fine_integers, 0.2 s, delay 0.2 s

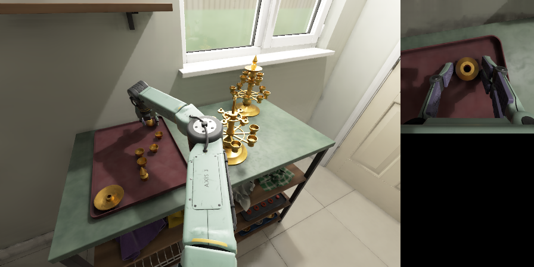R 966 255 32, 47 11 -88, 24 -97 1, 52. Base. Camera 242 -1 521, 79 -1 -62, -1 -100 0
96563,25453,3210,-29718,-3597,-7601,5226,0,0,0

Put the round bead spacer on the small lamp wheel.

96556,25436,3306,-29717,-3592,-7598,3122,-1,6,1
